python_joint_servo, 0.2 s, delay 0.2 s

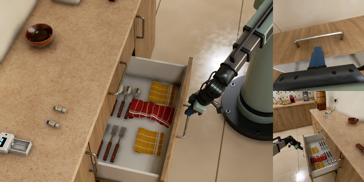R joints -19 72 68 68 -25 -63 74, 687 128 189, 30 -30 -91, 71 70 0, 0. Camera 1451 991 1770, -31 -54 -78, -86 51 -1
arm.servo_j([-0.326, 1.254, 0.068, 0.068, -0.441, -1.093, 1.288])
arm.gripper.move(0.000)

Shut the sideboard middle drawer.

arm.servo_j([-0.308, 1.222, 0.074, 0.074, -0.446, -1.057, 1.286])
